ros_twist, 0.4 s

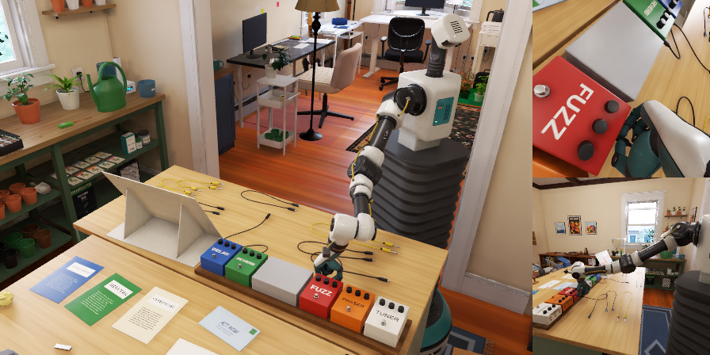R 362 -671 34, 35 24 -91, -78 -47 -42, 0, tips 18 35 106, 19 56 108, 7 45 63, -10 43 56, -22 42 51. Base. Camera 1301 -1359 1051, -79 38 -48, 43 90 0

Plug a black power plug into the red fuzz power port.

twist: {linear: {x: 0.006, y: -0.009, z: 0.000}, angular: {x: 0.00, y: 0.00, z: 0.00}}
gripper: {position: 0.000}
thumb: {thumb_x: 0.000, thumb_y: 0.000, thumb_z: 0.000}
index: {index_x: 0.000, index_y: 0.000, index_z: 0.000}
middle: {middle_x: 0.000, middle_y: 0.000, middle_z: 0.000}
ring: {ring_x: 0.000, ring_y: 0.000, ring_z: 0.000}
little: {little_x: 0.000, little_y: 0.000, little_z: 0.000}
cmd_vel: {linear: {x: 0.000, y: 0.000}, angular: {z: 0.000}}
